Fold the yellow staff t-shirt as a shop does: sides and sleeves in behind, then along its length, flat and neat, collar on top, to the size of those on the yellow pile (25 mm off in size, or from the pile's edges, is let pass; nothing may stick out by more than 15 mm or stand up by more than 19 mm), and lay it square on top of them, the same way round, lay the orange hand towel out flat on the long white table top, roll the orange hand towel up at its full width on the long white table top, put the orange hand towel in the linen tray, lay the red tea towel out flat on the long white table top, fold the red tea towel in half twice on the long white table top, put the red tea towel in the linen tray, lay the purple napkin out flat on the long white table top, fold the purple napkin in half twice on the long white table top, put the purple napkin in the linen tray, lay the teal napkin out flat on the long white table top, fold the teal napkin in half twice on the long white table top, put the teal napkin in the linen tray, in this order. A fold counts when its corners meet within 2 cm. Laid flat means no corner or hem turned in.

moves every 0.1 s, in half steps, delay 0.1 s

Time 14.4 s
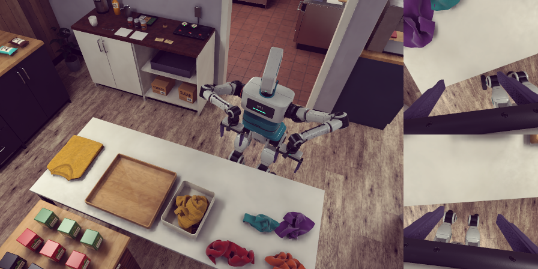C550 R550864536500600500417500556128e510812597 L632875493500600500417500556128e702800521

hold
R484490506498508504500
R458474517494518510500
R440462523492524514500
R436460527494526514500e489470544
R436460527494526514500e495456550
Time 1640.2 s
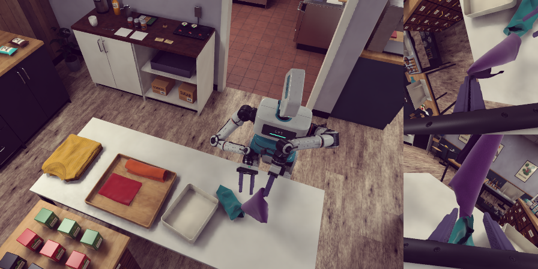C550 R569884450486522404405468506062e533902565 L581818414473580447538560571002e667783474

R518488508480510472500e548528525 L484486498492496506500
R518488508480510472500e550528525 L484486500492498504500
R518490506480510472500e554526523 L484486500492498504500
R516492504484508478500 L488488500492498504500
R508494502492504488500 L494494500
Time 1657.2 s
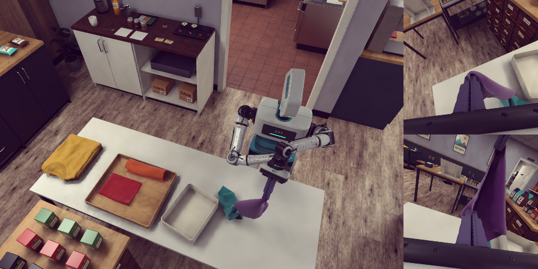C550 R589858428459522411410472534002e550875509 L578815404472577443418512556002e662784475

R467500537520486530500 L518496482500494506500e514498496
R465502537518488528500 L518492480500492508500
R465502535518488528500 L520492478498490508500
R460494525520488528500 L528498482498490508500
R456484513522490528500e452460509 L532502487496490510500
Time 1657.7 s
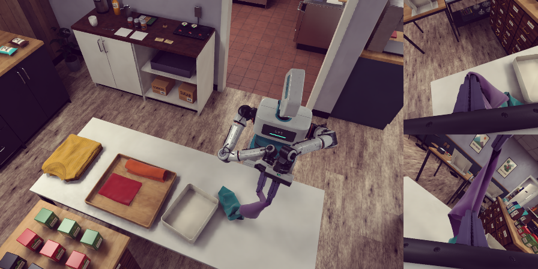C550 R579856437464526410419444516002e536870513 L583817401472577443414506551002e667784473

R456472503520490528500 L534508495498490510500
R456472501518488528500 L534510499500490508500
R456470501518488528500 L532514499500490506500
R454470501518490528500 L532514499500492508500
R456472501518490528500 L534514499502492508500
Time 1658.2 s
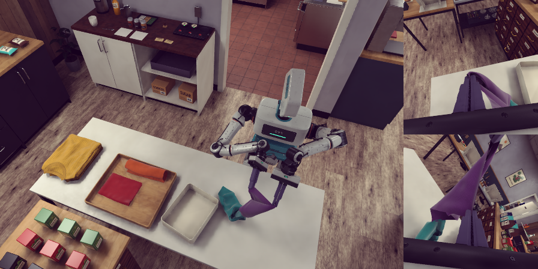C550 R567849438466534412436423495002e525858516 L591820400471575441410499543002e679781473

R458470501516490528500 L534516501502490506500e532492505
R468464495516492524500 L524522504498492504500e526490510
R478458490514492518500 L516528508e522494508
R486454486512492516500 L514532512496498500500e518496506
R486450486512492518500 L510534516e518496504
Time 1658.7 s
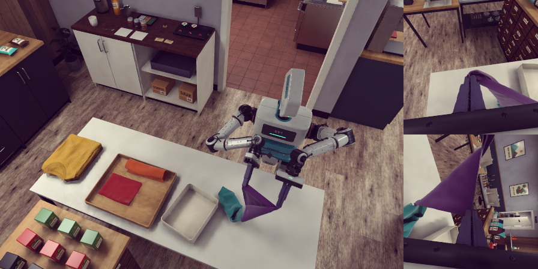C550 R559839436467539414455413478002e520847517 L597826402470573439408494539002e687780474

R488448486512490518500 L508536518498500500500e520504496
R490450484512490516500 L508534518e522510490
R490452484512490516500 L506536518498500502500e518508492
R490452486510490518500 L506534518e514502500
R490454486510490518500 L506534518
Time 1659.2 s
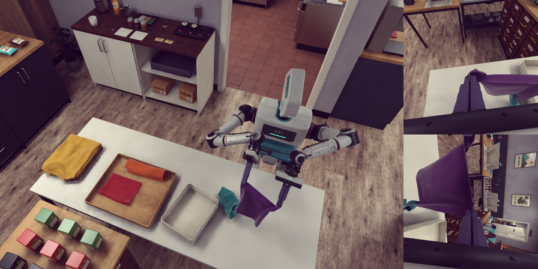C550 R556825432468545417472411463002e521834515 L599836407469571437408494539002e692781473

R490456486510492516500 L506532516498500500500e512508496
R492472492506496510500 L506522508e510508494
hold
R494496502
hold
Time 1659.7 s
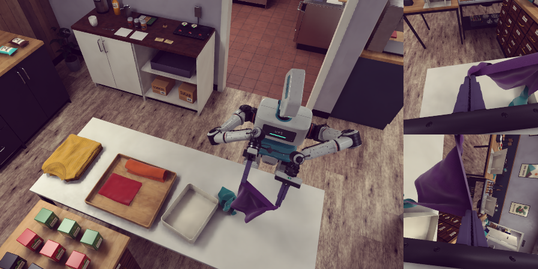C550 R555818429468547418483412456002e522829514 L599840410467570437409493540002e694782472

hold
hold
hold
hold
hold
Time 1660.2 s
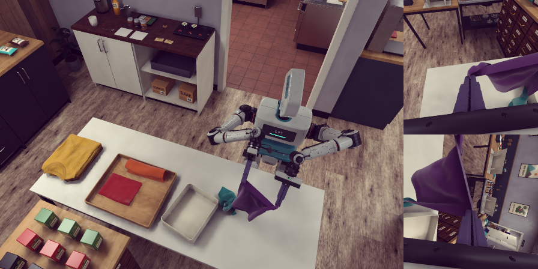C550 R555818430468547418483412456002e522829514 L599840410467570437409493540002e693782472

hold
hold
hold
hold
hold
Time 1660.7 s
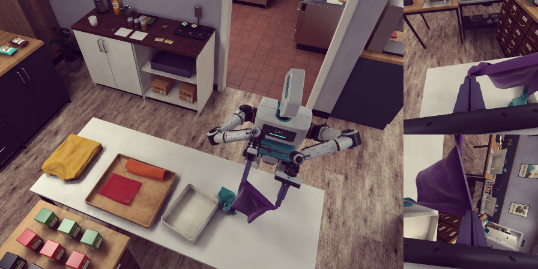C550 R555818430468547418483412456002e522829514 L599840410467570437409493540002e693782472

hold
hold
R494490502 L492524514494500498500
R494482502 L479544530488500500500e480500496
R494480502 L471552538486500500500e472508488
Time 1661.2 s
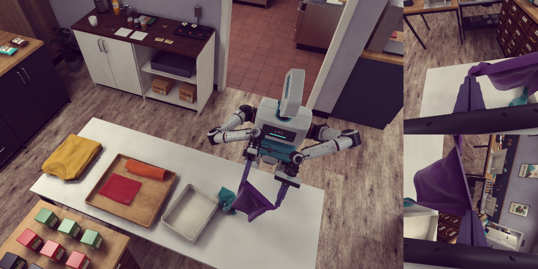C550 R554817429468547418483412456002e522828514 L598843412466568435409494541002e692782472

R496480500 L471552538486502500500e466508489
R496480500 L471552538486502500500
R496478502498502500500 L473552538486502500500
R494476502 L473554538486502500500
R494476502 L475552536488502500515
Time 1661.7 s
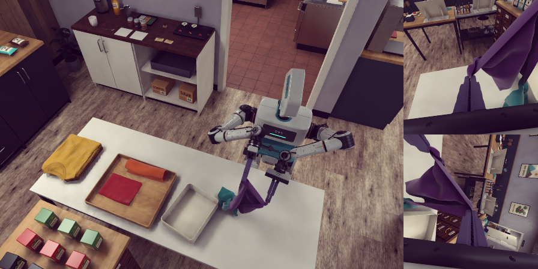C550 R555813429468548418484412455002e524825514 L588855423462556426411498545002e680784470

L488538522494500498513
R498492502 L496516506
hold
L500500500
hold
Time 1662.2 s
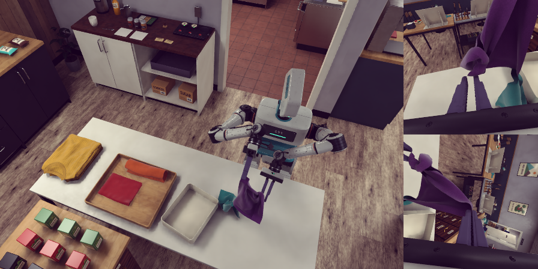C550 R554810430467546418483411457002e524824514 L586861427462553424411500545015e675785469

L500498500500500500515
L500500500
hold
hold
L500500500500500500515
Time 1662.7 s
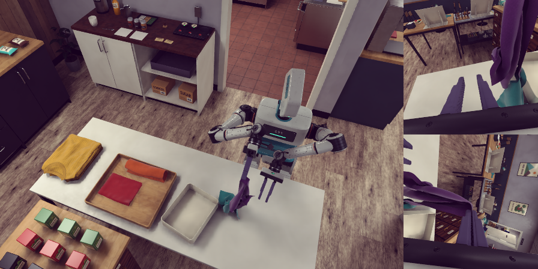C550 R554811430467547418483411457002e524824514 L586861427462553424411500545030e675785469

hold
L502500502498500500500
L512502514492500504500e500494506
L520504528486502506504
L525504536484504508500
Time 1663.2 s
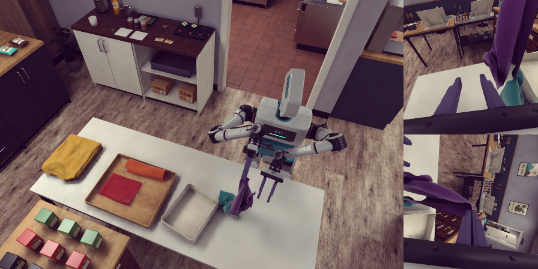C550 R554811430467547418483412457002e524824514 L588862430461549422411500545049e675785470

L525504536484506508500
L527504536484504508500
L525506536484504508500
R500500500 L517518534480504510500
L509530532478502512505e439560469
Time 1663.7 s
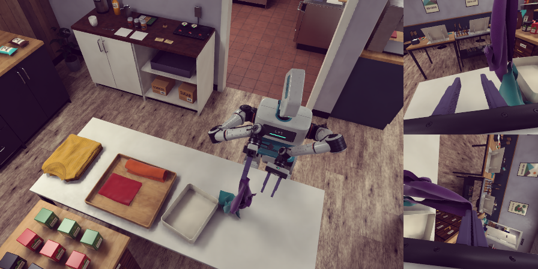C550 R554810430467547418483412457002e524824514 L595863439454533418413501549049e672789468

L505534532476502514500
L505534534476502514500
L505532536476504514500e422586487
L505530532476502512497e440594485
L504520518486500508500e466564493
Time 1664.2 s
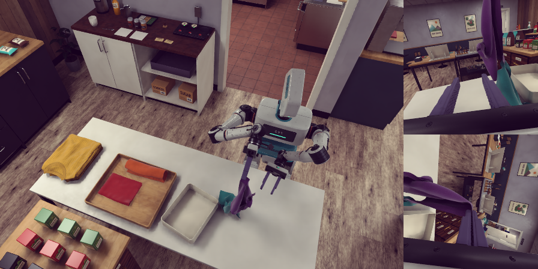C550 R554810430467547418483412457002e524824514 L596872449448508415415500552054e652811462

L502506506e488522498
L500500502498500500500
L500500500
hold
hold
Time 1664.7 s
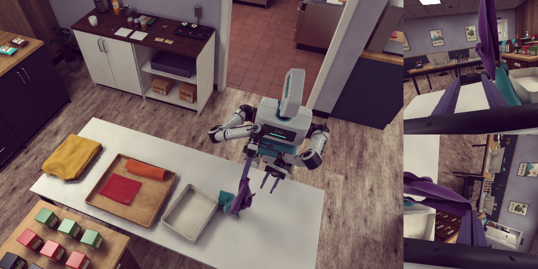C550 R554811430467547418483411457002e524824514 L596874451448503415415500552051e650814462

hold
hold
hold
hold
hold
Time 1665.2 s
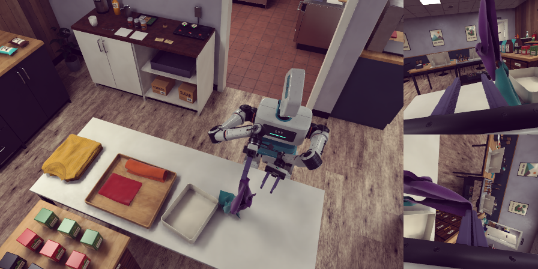C550 R554811430467547418483412457002e524824514 L596874450448503415415500552051e650814462

hold
hold
hold
hold
hold
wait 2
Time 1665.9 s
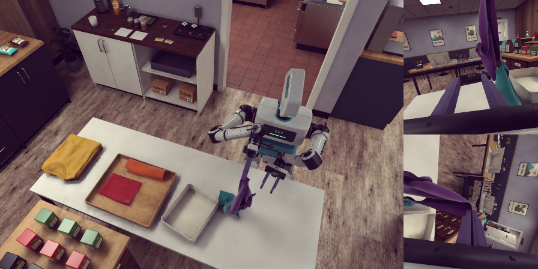C550 R554811430467547418483412457002e524824514 L596874450448503415415500552051e650814462

hold
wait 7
L496496498492502488500
L494490496482502476503
L492488496478502472500
L490490498478502470497e478472524
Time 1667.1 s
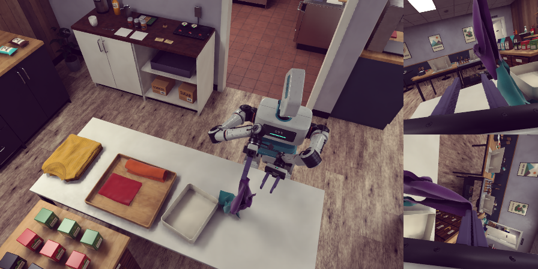C550 R554811430467547418483412457002e524824514 L595873450447501415417518552051e648811464

L490490498478502470500e478470528
L490488498478502472500e482474524
L492488496480502472500e492482512
L492490496480502472500e500490502
L492490496478502472500e504494498
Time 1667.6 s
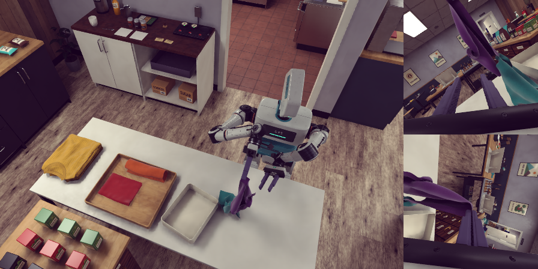C550 R554810430467547418483411457002e524824514 L593870449445498416427550547048e645805469

L490490496478502472500e508496498
L490488496480504472500e508494498
L492490498480504472496e508492498
L492490498478502472500e506494500
L492490498478502472500e508494500
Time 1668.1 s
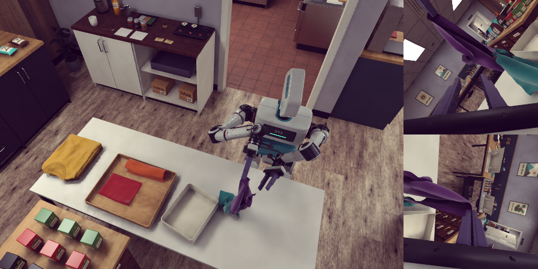C550 R554811430467547418483412457002e524824514 L591867448442496419446576535043e646804469

L490488496478502472500e508492498
L490490498478504472500e508492498
L492492498480504472500e510492500
L492492496480502472500e512490500
L490488496478502472503e510490500
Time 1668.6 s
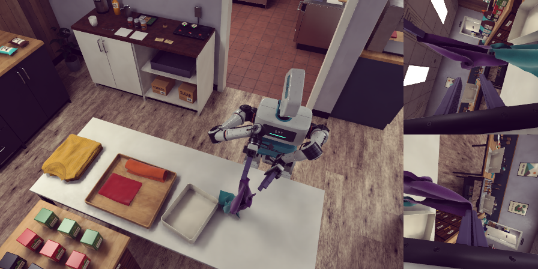C550 R554811430467547418483412457002e524824514 L588865447439495421469594518044e649801469

L490488498478502472496e510490500
L492490498478502472500e512490500
L492492498480504472500e510488500
L490490496480504472500e504480508
L490490496478502472492e504482510
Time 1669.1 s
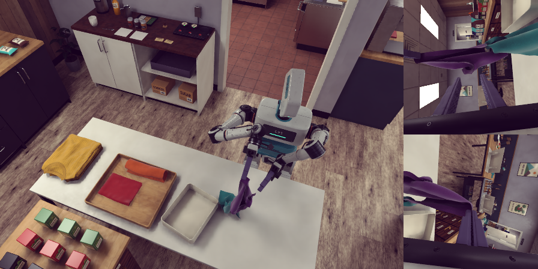C550 R554810430467547418483411457002e524824514 L586862446435495424496600497040e651797469

L490492498478502472500e508488506
L492490498480502474500e512488502
L496494500488502484500e508492500
hold
hold
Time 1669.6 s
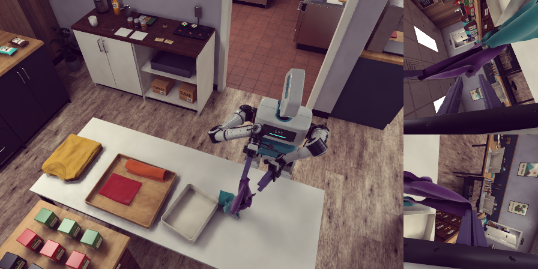C550 R554811430467547418483412457002e524824514 L585860445433496426513598483039e653795470

hold
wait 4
L490502490e512510488
L482502480e522518476
L480500476e526522472
L480498476e526522474
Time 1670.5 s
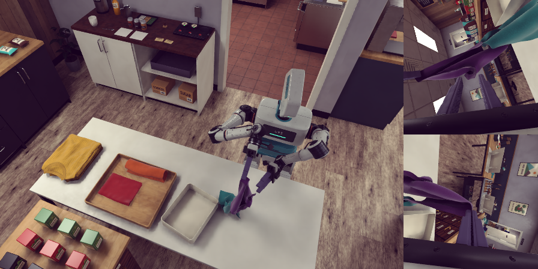C550 R554810430467547418483412457002e524824514 L582860442434496425513598483039e657799466

L480500478e526524476
L480502478e526526476
L482500476e524526476
L482500476e522526480
L488500486e514516488
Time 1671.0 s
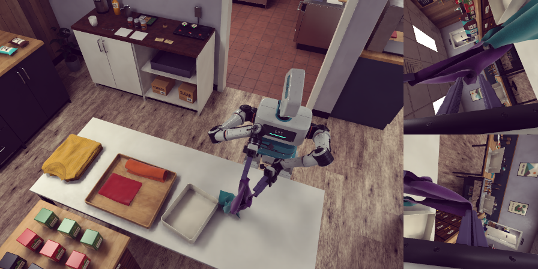C550 R554811430467547418483411457002e524824514 L576860435434496425513598483039e663806460

hold
hold
R500500500
hold
hold
hold
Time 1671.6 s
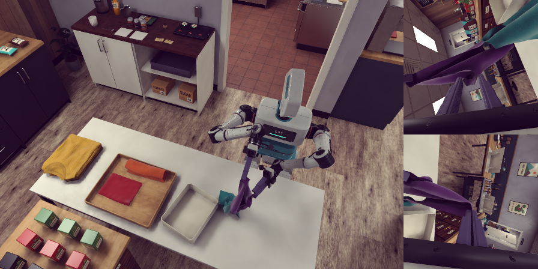C550 R554811430467547418483412457002e524824514 L576860435433496425513598483039e663807459

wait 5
L500500500500500500490
hold
hold
hold
L500500500500500500490
hold
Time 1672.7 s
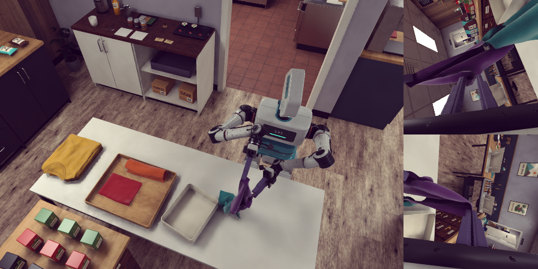C550 R554811430467547418483412457002e524824514 L576860435433496425513598483020e663806459

L500500500500500500491
hold
L500500500500500500490
hold
hold
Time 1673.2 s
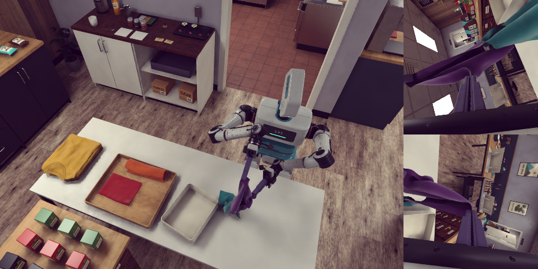C550 R554811430467547418483412457002e524824514 L576860435433496425513598483002e663806459

hold
hold
hold
hold
hold
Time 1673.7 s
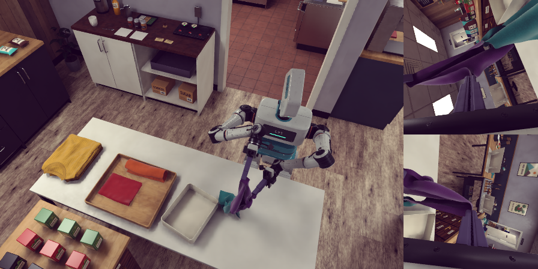C550 R554811430467547418483412457002e524824514 L576860435433496425513598483002e663806459

hold
hold
R502506498 L520496490506498498500e536498491
R504514496 L542490477512494496500e570498483
R508518494 L550488473514494496500e584498483
